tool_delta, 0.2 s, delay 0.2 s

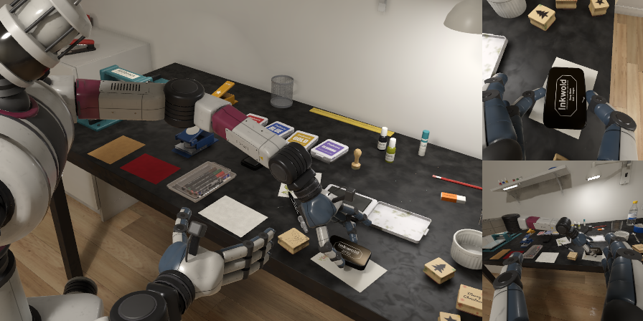R -27 522 638, 41 7 91, 90 10 -42, 126, tips 0 -75 145, 23 74 147, 0 74 147, -23 74 147. L 238 754 863, 56 78 -29, -51 4 -86, 62, tips 0 46 145, 23 -88 139, 0 -34 146, -23 -93 137. Camera 795, 0 52 85, 100 0 0

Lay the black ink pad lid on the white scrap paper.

R500500500500500500500 L489504521497500504486t500499500i500500500m500501500r500498499
